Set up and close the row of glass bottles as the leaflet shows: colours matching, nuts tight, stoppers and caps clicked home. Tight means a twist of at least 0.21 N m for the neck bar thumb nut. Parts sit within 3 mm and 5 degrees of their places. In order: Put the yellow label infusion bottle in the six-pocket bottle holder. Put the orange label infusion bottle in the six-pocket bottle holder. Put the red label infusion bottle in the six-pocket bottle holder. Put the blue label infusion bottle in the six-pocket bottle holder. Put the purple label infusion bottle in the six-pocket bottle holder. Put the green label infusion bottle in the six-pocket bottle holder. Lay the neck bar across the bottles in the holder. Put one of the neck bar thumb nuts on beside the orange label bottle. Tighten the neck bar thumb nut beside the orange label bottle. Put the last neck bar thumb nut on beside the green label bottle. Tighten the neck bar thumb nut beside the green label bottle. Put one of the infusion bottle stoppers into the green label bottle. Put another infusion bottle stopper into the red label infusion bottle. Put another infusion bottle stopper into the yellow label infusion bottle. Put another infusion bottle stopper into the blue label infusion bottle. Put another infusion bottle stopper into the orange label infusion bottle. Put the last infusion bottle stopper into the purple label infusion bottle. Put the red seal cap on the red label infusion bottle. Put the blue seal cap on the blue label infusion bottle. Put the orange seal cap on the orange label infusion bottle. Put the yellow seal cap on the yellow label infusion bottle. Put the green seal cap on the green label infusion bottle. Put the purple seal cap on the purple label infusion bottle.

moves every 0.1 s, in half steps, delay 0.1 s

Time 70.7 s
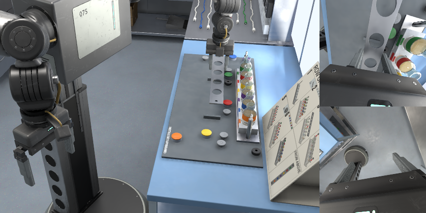C536 R441652407500600500446500416110e382567420 L562707612501600505599500486052e549616663

L548436428498500502500e537444433
L554446421496500500500e534448430
L557458417e534464424
L559468415496500498500e531474420
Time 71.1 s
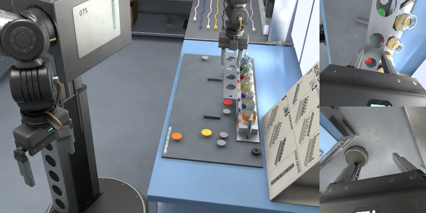C536 R441653406500600500446500416110e382567420 L573694597500600503599500486052e556605651

L559482415
L556498421496500500500
L540516441
L522526467
